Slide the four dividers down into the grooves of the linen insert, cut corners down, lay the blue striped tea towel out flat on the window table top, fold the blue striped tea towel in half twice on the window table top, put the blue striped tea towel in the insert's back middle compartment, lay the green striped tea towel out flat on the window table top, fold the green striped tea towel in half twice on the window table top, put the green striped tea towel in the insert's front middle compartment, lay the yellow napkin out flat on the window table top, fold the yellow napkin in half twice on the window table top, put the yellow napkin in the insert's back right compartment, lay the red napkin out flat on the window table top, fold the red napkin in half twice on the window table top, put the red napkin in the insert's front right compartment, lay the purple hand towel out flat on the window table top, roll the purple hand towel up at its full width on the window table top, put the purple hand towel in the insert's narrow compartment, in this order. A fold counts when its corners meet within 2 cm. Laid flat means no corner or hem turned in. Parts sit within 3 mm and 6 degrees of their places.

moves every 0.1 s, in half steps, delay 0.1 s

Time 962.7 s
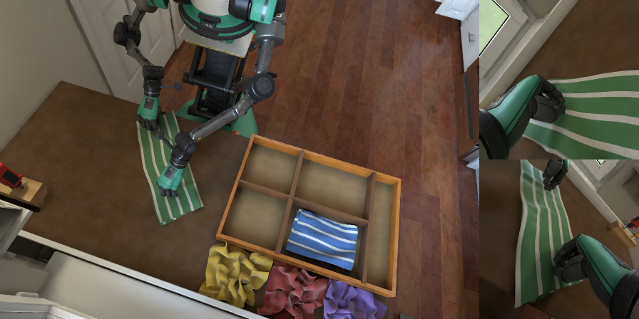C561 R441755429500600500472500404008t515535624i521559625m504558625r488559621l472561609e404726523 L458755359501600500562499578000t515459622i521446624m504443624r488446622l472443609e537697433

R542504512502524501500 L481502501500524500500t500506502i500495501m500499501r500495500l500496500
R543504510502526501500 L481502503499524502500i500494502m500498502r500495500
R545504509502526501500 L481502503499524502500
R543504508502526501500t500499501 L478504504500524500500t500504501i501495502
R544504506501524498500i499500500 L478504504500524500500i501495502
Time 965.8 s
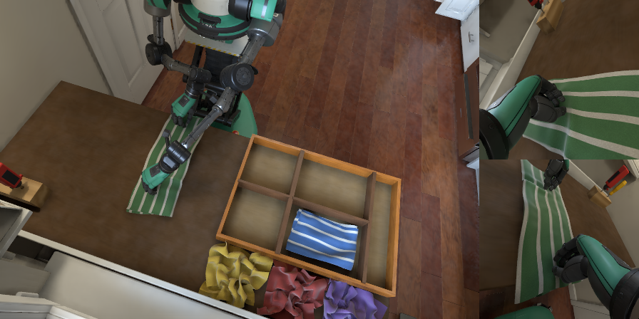C561 R470755432500600500425500433008t514536624i521559625m504558625r488559621l472561609e436735511 L447755364500600500594500534008t515464625i522441625m504442625r488441622l472440609e519690435

R512502501t501502500i500499500r500495500l500495500 L514502502i499500500
R512502501t501507498i500496499m500498499 L514502502
R512502501t502510497i500494498 L515504500m501499500
R510502501t501507498i500496499l501498500 L515504500
R508502500t500502500 L515504500
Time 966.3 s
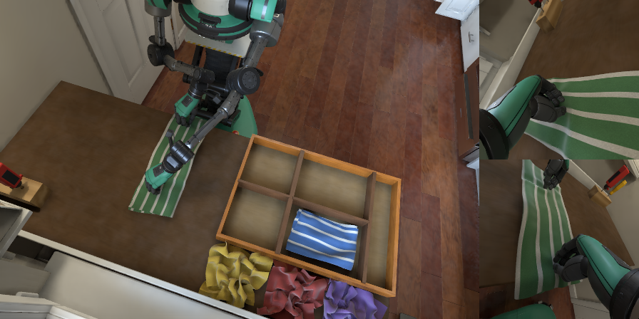C561 R472756433500600501425500434000t516543622i521555624m504556624r488554621l472556609e438735510 L450755364501600500594500534008t515464625i521441625m504441625r488441622l472440609e524692434

R508502500t500499500 L512504501t501501499
R506502500t500498501i500500501m500500501r500499500l500499500 L510504501
Rt500497501i500501501 Li500501501
Rt500497501 L502504499501502498500t500500501
Rr500499500l500499500 L502504499m499501500
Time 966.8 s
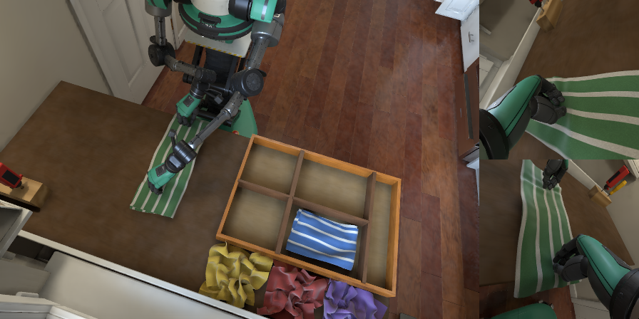C561 R474755433500600500425500434000t515541623i521555625m504556625r488553621l472555609e439735510 L452755364501600500594500534008t516465624i521442626m505441625r488441622l472440609e527694434

Rt500498501
Rt500498501
Rt500498501i500502500
Rr500499500l500499500 Li500500499
hold
Rt500497501i500501501
hold
R502498501500498500500 L502498501500498500500
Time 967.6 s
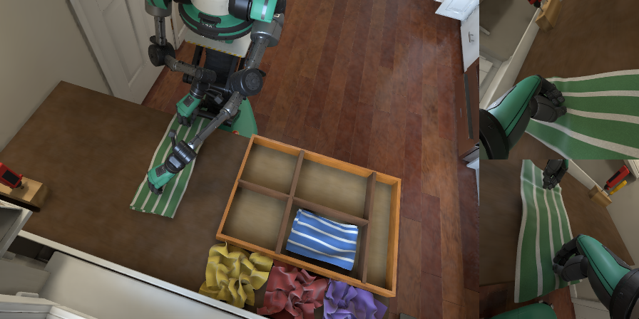C561 R474755433500600501425500434001t515540623i521555625m504556625r488551621l472553609e439735510 L452755364501600500594499533007t516464625i521442625m504442625r488441622l472440609e527694434

R500490500499496502500 L504490501499498502500t499501499m501499500
R498480499497492503500 L506478502498496506500
R496470499495490505500m500499500 L508466502498496508500
R498470499495490505500t500498500i500502500m500502500r500508500l500506500 L509466505498496508500
R498478499496492505500 L506474502498496506500m499501500
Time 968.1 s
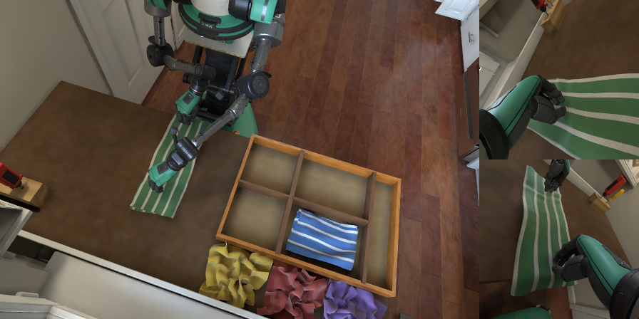C561 R473751432497600498429497430004t515537624i521556625m504556625r488551621l472553609e437735509 L453750364497600498593503535008t515465624i521442625m505441625r488441622l472440609e533696433

R498486499i500502500 L504488501
Rl500503500
hold
Rl500502500
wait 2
R495498503496494501500t500496500i500504500m500504500r500503500l500504500 L507494512498498506500t500504500i500495500m500495500r500496500l501495500
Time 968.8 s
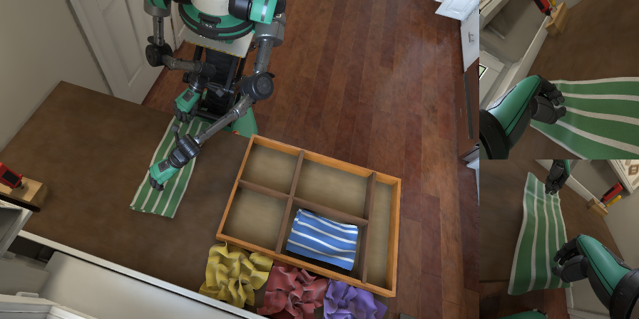C561 R473749432496600497431495428008t515535624i521558625m504558625r488559621l472561609e436734508 L453747365495600498593505537008t515465624i521442625m504442625r488441622l472440609e537697433

R493496504493490504500t500491500i500509500m500510500r500509500l501508500 L518490526495496511500t500510500i500489500m500489500r500491500l500491500
R486494506488486507500t500486500i500514500m500513500r500509500l500512500 L535488539491494516500t500515501i500485501m501487500r500489500l500489501
R481492507485482508500t500483500i500516500m500516500r500512500l499515500 L542484551490494522500t500517500i500483500m501486500r500487500l500485501
R476492506483478510500t500482500i500517500m500515500r500514500l500518500 L549480562488492528500t500516500i500484500m500485500r500483500l500485500
R473490507480474511500t500488500m500512500r500512500 L553478569485490529500m500488500r500488500l501489499
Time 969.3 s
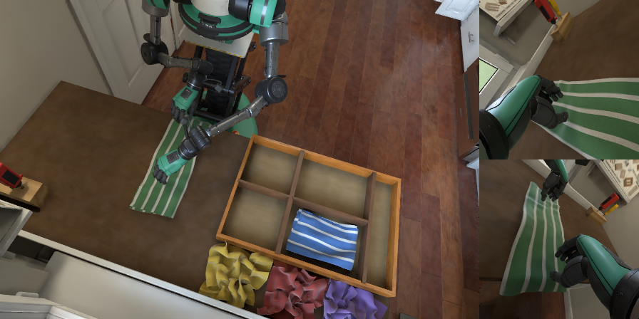C561 R470747433492599489439486422036t515521624i521573625m504572625r488570622l472574610e430734512 L459745372485598492590517540038t515480624i521426626m504428625r488429622l472426610e554705436

R471490508478474512500r500510500l501506499 L556478572485490531500r500492500l500493499
R471492508478474512500e424480534 L555480572487490532500i500499500
R473492509478474510500 L555482570487490532500l500498500
R473492509479474509500 L551482569485492529500
R477494508477474508500 L544486564486494527500
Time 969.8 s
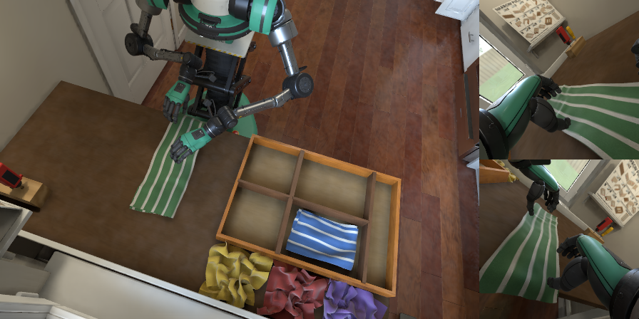C561 R463745434487594468461465415060t515510624i521584625m504584625r488585622l473587609e412730521 L472739389460589476578546543059t515490624i521416625m504416625r487415622l472413609e582714453

R479496509476474506500 L538494557487494523500
R483496508476474504500 L532502549490494520500
R485498508474476503500 L525506543491496516500
R488498507473476501500 L520510539489496516500
R488500505473476499500 L520510541489496516500
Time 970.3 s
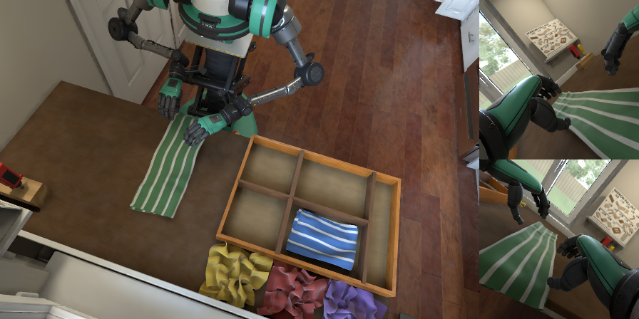C561 R458743435492584446482446418060t515509624i521584625m504584625r488585622l473587609e396721532 L481736403445576465564565541059t515490624i521416625m504416625r487415622l472413609e595717472

R488500505473474499500 L520512541489496516500
R488500505473474501500 L520512541490496514500
R488498505475476501500 L522512541490496514500
R487498502475476501500e475464516 L522510541490496514500
R486498504473476499500 L522510541489496516500
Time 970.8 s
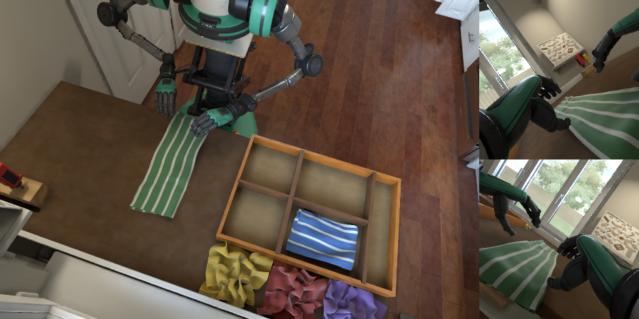C561 R456742436506569428500428431060t515509624i521584625m504584625r488585622l473587609e387710541 L486738413437564456553577536059t515490624i521416625m504416625r487415622l472413609e598720490

R488500505475476499500 L518510540491496516500
R490502506477478500500 L515512535492498512500
R493500504481482501500 L513508529493498510500
R495500503485486500500 L511506520493498509500
R498498501490490499500 L507504512
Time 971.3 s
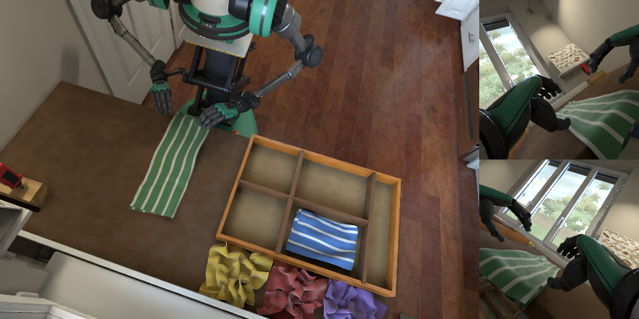C561 R453742437521553418512415449060t515509624i521584625m504584625r488585622l473587609e383704543 L490740423431552449542585530059t515490624i521416625m504416625r487415622l472413609e599719503

L504502507499500502500
hold
hold
hold
B496501500
B486505501
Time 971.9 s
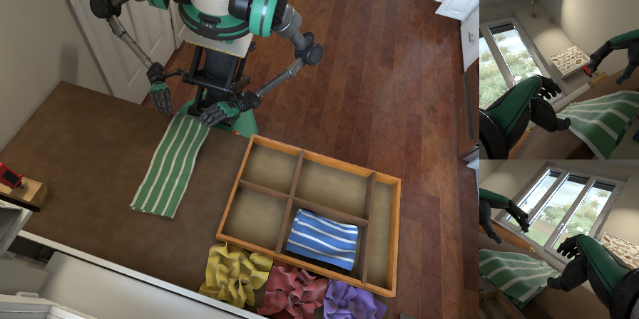C561 R453741437525549416514413453060t515509624i521584625m504584625r488585622l473587609e382703542 L491741424430550448540587529059t515490624i521416625m504416625r487415622l472413609e599719505

B475509502
B473510502
B483506501
hold
hold
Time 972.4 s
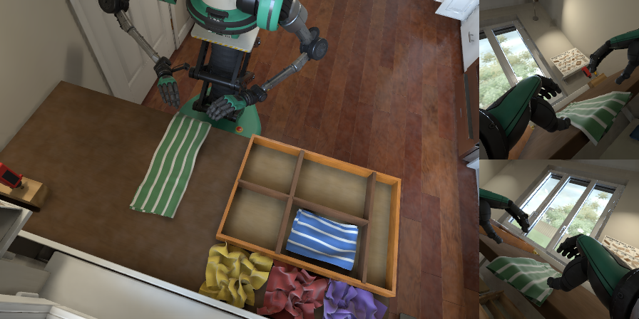C561 R461740446525548416515413454060t515509624i521584625m504584625r488585622l473587609e389703550 L499740434430549448539587529059t515490624i521416625m504416625r487415622l472413609e606718513

hold
L501498502
hold
hold
hold
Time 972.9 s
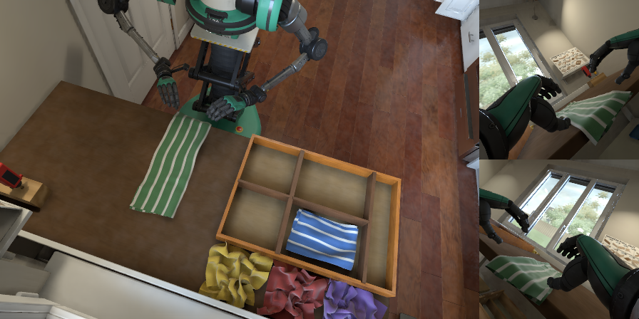C561 R460741445525549416515413453060t515509624i521584625m504584625r488585622l473587609e388703550 L498741433430549448540587529059t515490624i521416625m504416625r487415622l472413609e606719513

hold
hold
hold
R499506512496500499500 L501506511497500503500
R497516524490500497500 L502516523493500509500
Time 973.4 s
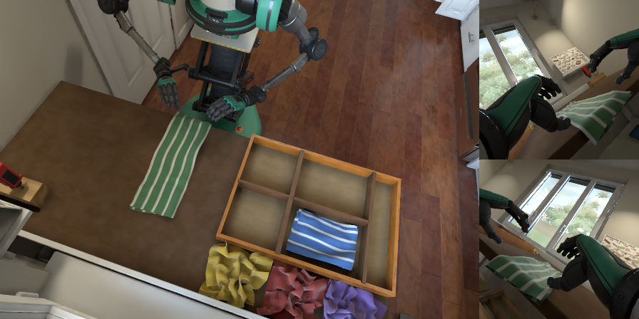C561 R460741444525549417514413453060t515509624i521584625m504584625r488585622l473587609e388703550 L498741432430550448540587530059t515490624i521416625m504416625r487415622l472413609e606719513

R497524539485500496500 L502524536490500514500
R500528544481502495500 L503530540487500517500
R501538540479502494500 L502540538484500518500
R502548530477500492500 L503548528486500519500
R502556515479500492500 L499554512487500517500
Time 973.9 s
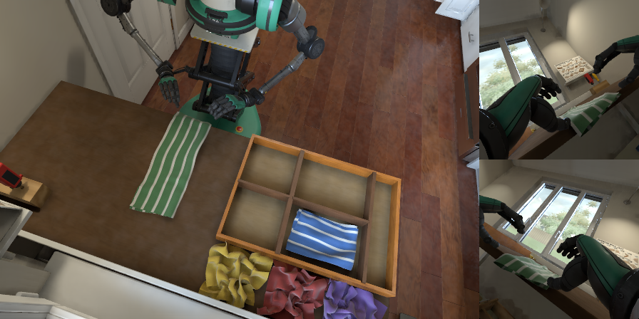C561 R459747453526536410511407465060t515509624i521584625m504584625r488585622l473587609e391706551 L499747441425536444529593521059t515490624i521416625m504416625r487415622l472413609e603720518

R503558503481500495500 L496554501487500515500
R503548497487500496500 L495546496490502512500
R502532494490500497500 L497532497496502507500
R501516496 L500516500
L500506500500500500500
